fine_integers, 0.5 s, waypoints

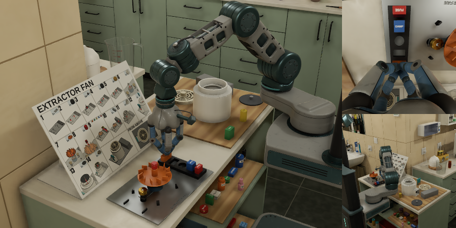R 433 322 57, 0 0 -100, 76 65 0, 0, tips 0 -8 158, 11 0 158, 0 9 157, -11 0 158. Base. Camera -175 1287 797, 46 -75 -47, -86 -51 -1
43332,32169,5674,13198,28469,-18,0,0,-765,15804,1072,0,15810,0,852,15745,-1059,0,15832,0,0,0

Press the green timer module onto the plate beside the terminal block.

42235,30138,8150,12252,28937,53,4130,0,-3118,15768,3072,0,15699,0,3065,15737,-3069,0,15721,-1,0,2
